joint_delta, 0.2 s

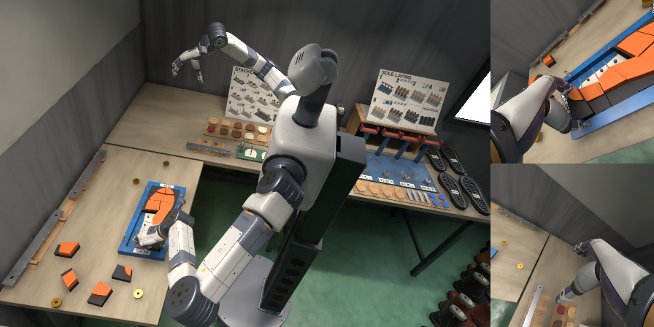R joints 73 62 -43 112 -112 95 -141, 538 -317 432, 0 0 -100, 100 0 0, 96, tips 15 -12 123, 21 106 124, 4 106 125, -13 107 122, -28 104 102. L joints 40 58 -82 119 10 -67 88, 446 237 42, 1 0 -100, -99 -15 -1, 57, tips 15 -10 124, 24 -84 125, 5 -79 125, -10 -43 56, -22 -42 51. Torso joints 812. Camera 127 777 1066, 6 -73 -68, -96 -24 16

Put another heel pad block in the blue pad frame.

R500500500500500500500500 L497497499497496501502486t501482498i500506500m500511497r500500500l500500500
